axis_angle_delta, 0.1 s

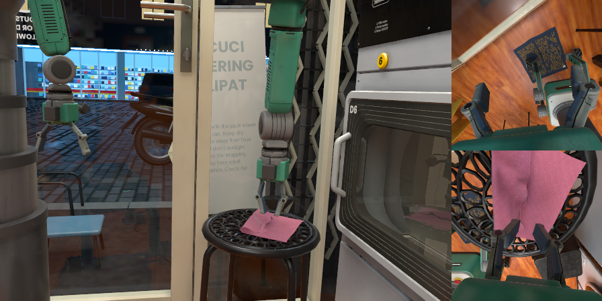R 478 -385 513, 0 0 -100, -20 -98 0, 25. L 441 172 630, 0 0 -100, 0 -100 0, 116. Base. Camera -419 -417 811, 97 17 -16, 18 -98 4

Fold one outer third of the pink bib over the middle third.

right position: 0.5 0.8 -2.3; rotation: 0.02 0.02 1.00 4.0
left position: 0.0 0.0 0.0; rotation: -0.98 -0.19 0.10 0.1
base: 0.0 0.0 0.0
